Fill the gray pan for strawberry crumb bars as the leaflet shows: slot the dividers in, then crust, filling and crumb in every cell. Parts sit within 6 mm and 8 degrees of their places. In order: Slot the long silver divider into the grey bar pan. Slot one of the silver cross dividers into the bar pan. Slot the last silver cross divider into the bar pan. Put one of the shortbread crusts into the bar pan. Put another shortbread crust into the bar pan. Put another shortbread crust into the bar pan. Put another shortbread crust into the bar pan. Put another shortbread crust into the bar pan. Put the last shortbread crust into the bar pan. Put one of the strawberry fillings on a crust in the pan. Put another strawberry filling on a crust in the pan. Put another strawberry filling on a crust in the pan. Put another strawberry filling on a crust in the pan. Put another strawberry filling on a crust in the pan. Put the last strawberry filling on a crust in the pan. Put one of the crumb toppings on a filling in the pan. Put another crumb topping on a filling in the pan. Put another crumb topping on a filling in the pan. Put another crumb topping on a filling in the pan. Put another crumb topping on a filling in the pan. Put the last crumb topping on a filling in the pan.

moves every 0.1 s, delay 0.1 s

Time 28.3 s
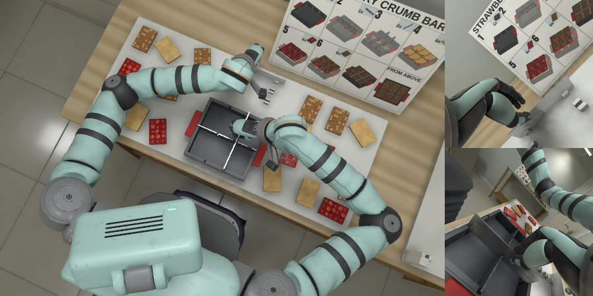C580 R512756302489599502410489542000t513533605i518542606m504543605e589719241 L523755353505599511458512410017t513476604i518446605m504446605e437726321

R499499499
hold
hold
R499502499 L499510501500499500500
R499506499 L498521502
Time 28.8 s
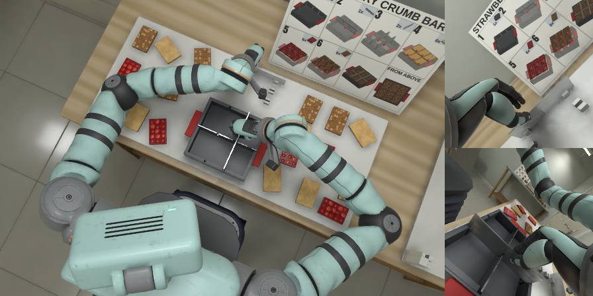C580 R512757302489599502410489542000t512533605i518542605m504543605e589720241 L523758354505599511459512410017t513476604i518446605m504446605e437727321

R499510499501500500500 L499520501500499500500
R498511498 L499513499
R499509499 L499505498
R499507499
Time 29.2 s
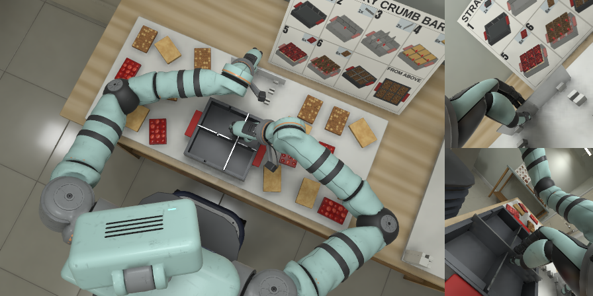C580 R512761302489599503410488542000t512533605i518542605m504543605e588723240 L523763354504599511459512409017t513476604i518446605m504446605e436730320

R499503499
hold
hold
Rt502519492i498486494m500493496 Lt500495500i500505500m500505500
Rt500499500i500501500m500499500 L499499500
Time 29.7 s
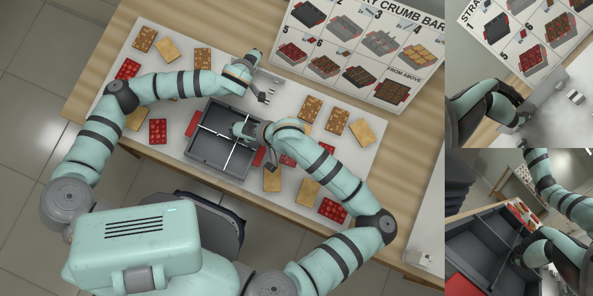C580 R512762302489599503410488542000t513533605i518542606m505543606e588724240 L523763354505599511459512409015t513475604i518447605m504447605e437730320

R500498499m500501500 Lt500495500i500505500m500505500
Rt500499500i500502501m500502500 L499498499t500495500i500505500m500505500
R499497499t500499499i500503500m500502499 Lt500496500i500505500m500505500
R500495499t500498499i500503500m500503499 L500497499t500496500i500506500m500505500
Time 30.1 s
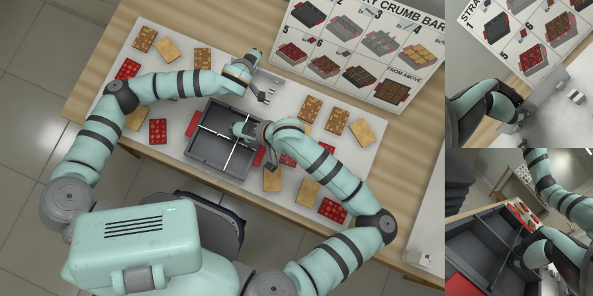C580 R512762302489599503410488542002t513530605i518544606m505545605e588723240 L523763354505599511459512409002t513468605i518454606m504454606e436730320

R500488499t500493500i499508499m500508500 L500495499t500495500m500505500
R499480499t500488500i500519498m500513500 L499491499t500492497i499505497m500502498
R501480498t500485500i499521498m499515500 L499483499t502479490i499513493m500506496
R505485494500500499500t500484500i500520499m499516500 L499476498t505468481i498520488m501510494
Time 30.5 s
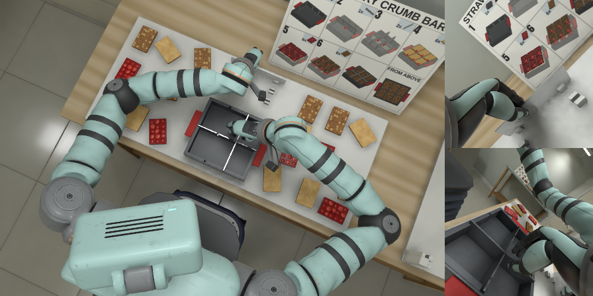C580 R512756302489599503410488542026t513519605i518559605m504557605e589719240 L523760354505599511459512409000t513467604i518456605m503455605e437729320

R518491483499499498500t500484500i500516500m499517500 L498466497500502500500t505467479i497522487m501511493e500483506
R533496472499499498500t500490500i500509501 L496459494501505500500t505467480m501513493
R544498463499498497500 L491467483501514501500i497522487
R550499458499498497500 L486480472501525503500
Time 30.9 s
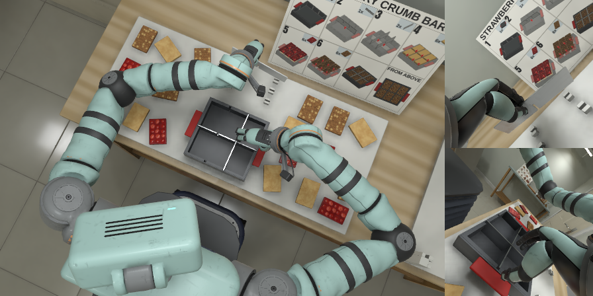C580 R529753289493600503409492540056t512505605i517574605m503574605e597714226 L520745349505599512445513417000t512466604i518456605m501456605e434723323

R551500457499498497500 L481491464502533503500m503512493
R550501458498498496500 L477497460503538503500
R550508458498498496500 L476499459503540503500
R548516460498498496500 L476500459503540502500
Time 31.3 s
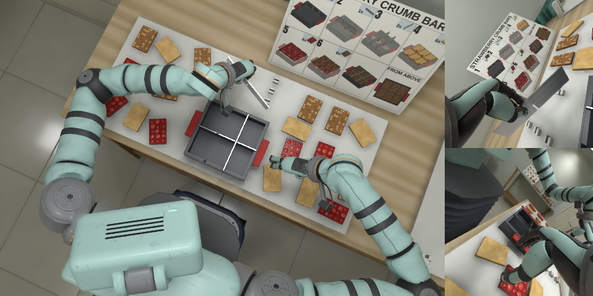C580 R551756270497600502408497538057t512505605i517574606m503574605e601705199 L511743332508599514409513461000t512466604i518456605m501457605e418724324

R537518469498498497500 L477500458503540502500
R524515480 L478500458503540501500
R513509490499499498500 L477499459503540500500
L478499462502537500500e483506495
